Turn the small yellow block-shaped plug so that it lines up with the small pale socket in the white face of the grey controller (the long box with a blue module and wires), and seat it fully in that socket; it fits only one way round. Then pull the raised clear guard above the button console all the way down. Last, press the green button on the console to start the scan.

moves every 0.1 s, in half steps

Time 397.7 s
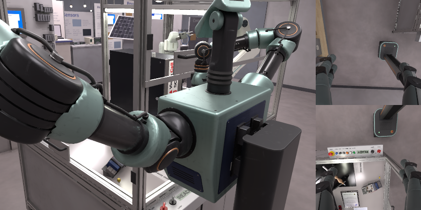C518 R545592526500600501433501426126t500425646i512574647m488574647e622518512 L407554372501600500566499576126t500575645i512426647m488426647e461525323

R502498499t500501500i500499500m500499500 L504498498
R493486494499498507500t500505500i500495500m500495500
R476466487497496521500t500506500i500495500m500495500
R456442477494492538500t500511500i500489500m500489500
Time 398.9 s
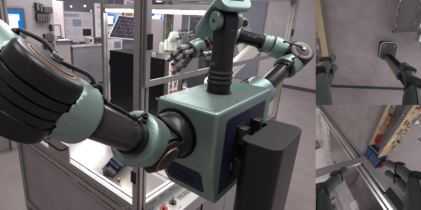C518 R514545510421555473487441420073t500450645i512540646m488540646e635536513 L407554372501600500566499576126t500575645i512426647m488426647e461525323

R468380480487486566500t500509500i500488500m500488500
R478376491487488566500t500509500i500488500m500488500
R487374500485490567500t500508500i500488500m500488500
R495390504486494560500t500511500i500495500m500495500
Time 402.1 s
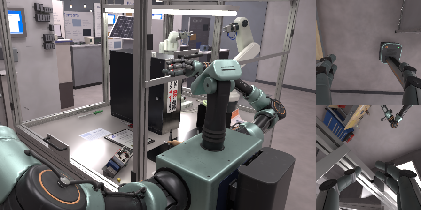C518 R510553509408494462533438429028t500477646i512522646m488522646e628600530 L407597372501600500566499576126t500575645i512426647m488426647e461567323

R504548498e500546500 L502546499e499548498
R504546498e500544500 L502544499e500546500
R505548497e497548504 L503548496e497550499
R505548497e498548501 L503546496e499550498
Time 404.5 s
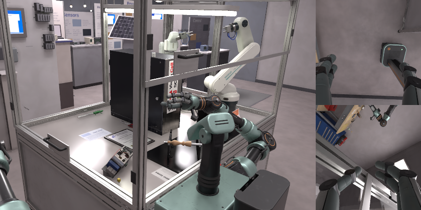C518 R510584506415480452548435441028t500477646i512522646m488522646e625640533 L407631372501600500566499576126t500575645i512426647m488426647e461602323

R508484483473466524500e423598552
R508484485472466524500e407608546
R486500522464480521500
R460520565454496515500
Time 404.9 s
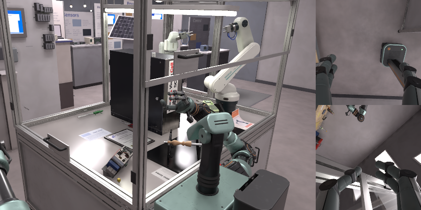C518 R509583508429455445567433468028t500477646i512522646m488522646e609661541 L407631372501600500566499576126t500575645i512426647m488426647e461602323

R447534594445508510500
R446536602443512509500
R454538605442516508500
R463542610442520508500
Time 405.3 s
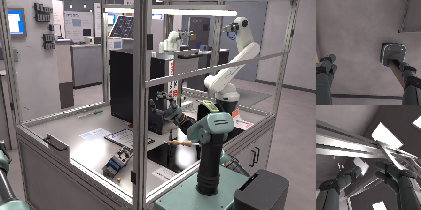C518 R498590531430433476570429491028t500477646i512522646m488522646e597682538 L407631372501600500566499576126t500575645i512426647m488426647e461602323

R469546607445522506500
R472550606445520506500
R475556607443520505500
R478562608440520504500
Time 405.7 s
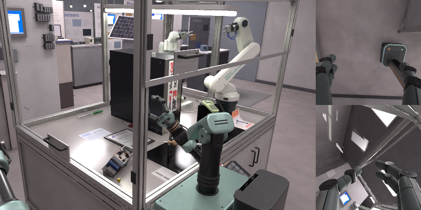C518 R491601555432429515573432509028t500477646i512522646m488522646e588696531 L407631372501600500566499576126t500575645i512426647m488426647e461602323

R483570614436522501500
R489574613436524499500
R488578612436524495500
R485578600437522492500
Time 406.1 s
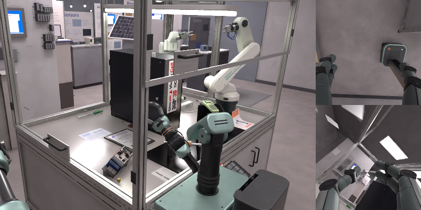C518 R488616577436443551575439525028t500477646i512522646m488522646e578705524 L407631372501600500566499576126t500575645i512426647m488426647e461602323

R479584596438518485500
R470590591439516478500
R459594583439510469500
R450598568443502463500
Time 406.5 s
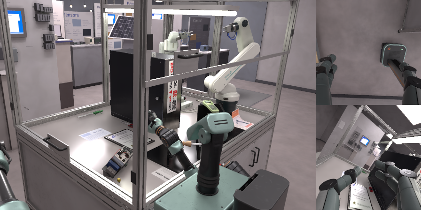C518 R480638599437488577567443547028t500477646i512522646m488522646e565704524 L407631372501600500566499576126t500575645i512426647m488426647e462602323

R441602548447492454500
R432606530452482450500
R429606509454472449500
R430608493458466449500
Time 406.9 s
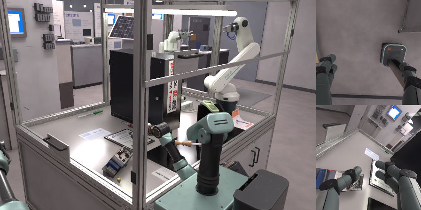C518 R465663604431537562537444574028t500477646i512522646m488522646e551696527 L407631372501600500566499576126t500575645i512426647m488426647e461602323

R440608475461460450500
R454610462462456452500
R469606453461452454500
R477602447463448458500
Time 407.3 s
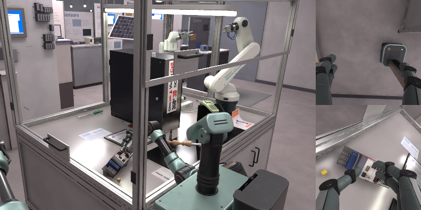C518 R456684596434569530498458591028t500477646i512522646m488522646e540687529 L407631372501600500566499576126t500575645i512426647m488426647e461602323

R490598436461446463500
R499594428461448468500
R508576432465454477500
R511556439470464483500
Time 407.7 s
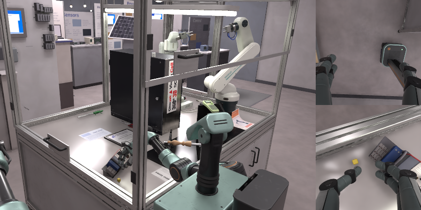C518 R455705580451585483454491589028t500477646i512522646m488522646e534677530 L407631372501600500566499576126t500575645i512426647m488426647e462602323

R514532458480476490500
R511520471487484495500
R507506488493494499500
R505502496497498499500
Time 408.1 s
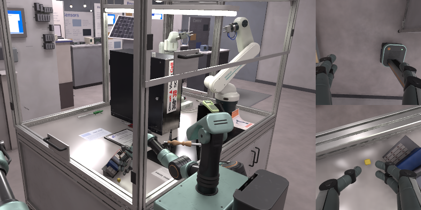C518 R457709574456585471446501584028t500477646i512522646m488522646e532675530 L407631372501600500566499576126t500575645i512426647m488426647e462602323

hold
hold
R504498498
hold
R501502497
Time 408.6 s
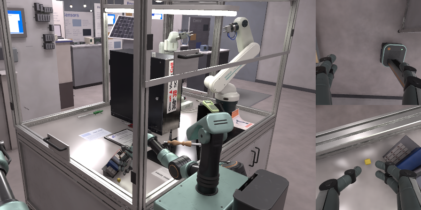C518 R457709574457585471446501584028t500477646i512522646m488522646e532675530 L407631372501600500566499576126t500575645i512426647m488426647e462602323

R496506495501496497500
R489512490501494497500
R485520487503492496500
R485528487503492496500
